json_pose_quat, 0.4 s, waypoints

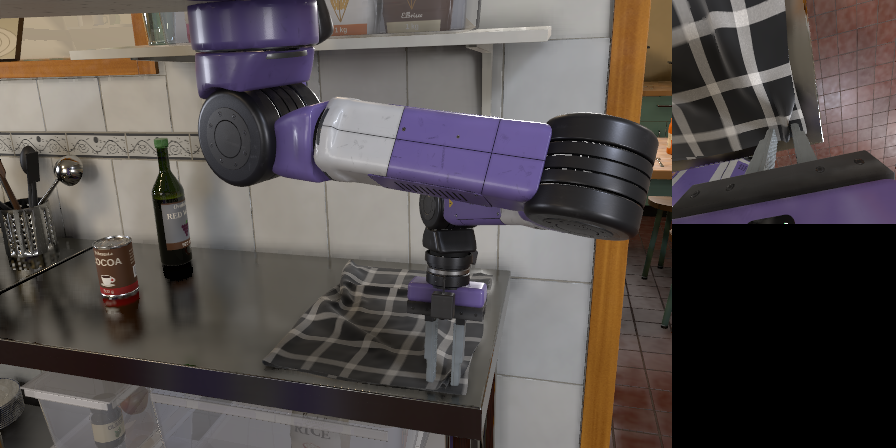R 554 -36 902, -12 -9 -99, 71 -71 -2, 26. Camera 56 -740 1416, 41 86 -30, 90 -44 -5
{"arm": {"position": [0.554, -0.036, 0.902], "rotation": [0.021, 0.921, 0.382, -0.073], "gripper": 0.026}}

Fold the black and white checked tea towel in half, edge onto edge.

{"arm": {"position": [0.554, -0.036, 0.903], "rotation": [0.018, 0.922, 0.382, -0.066], "gripper": 0.012}}
